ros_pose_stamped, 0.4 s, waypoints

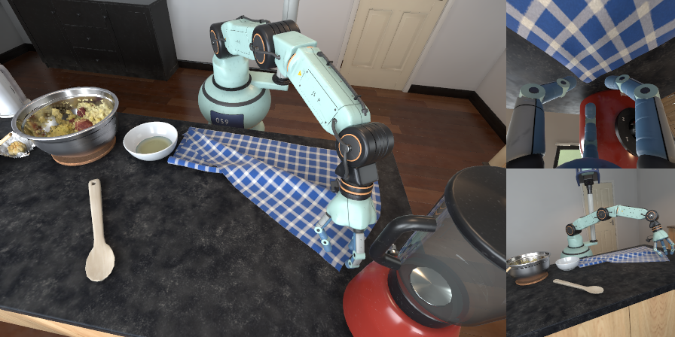R 654 415 46, 35 10 -93, 23 95 18, 48, tips 0 -32 147, 28 16 147, -28 16 146. Camera 944 243 570, -69 -9 -72, -17 99 3
pose: {position: {x: 0.6539, y: 0.4151, z: 0.0457}, orientation: {x: 0.132, y: 0.974, z: 0.072, w: 0.169}}
gripper: {position: 0.0485}
thumb: {thumb_x: 0.0000, thumb_y: -0.0321, thumb_z: 0.1466}
index: {index_x: 0.0282, index_y: 0.0161, index_z: 0.1466}
middle: {middle_x: -0.0280, middle_y: 0.0160, middle_z: 0.1464}

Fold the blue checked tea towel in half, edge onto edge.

pose: {position: {x: 0.6547, y: 0.4135, z: 0.0342}, orientation: {x: 0.186, y: 0.965, z: 0.061, w: 0.177}}
gripper: {position: 0.0481}
index: {index_x: 0.0284, index_y: 0.0158, index_z: 0.1465}
middle: {middle_x: -0.0281, middle_y: 0.0157, middle_z: 0.1463}
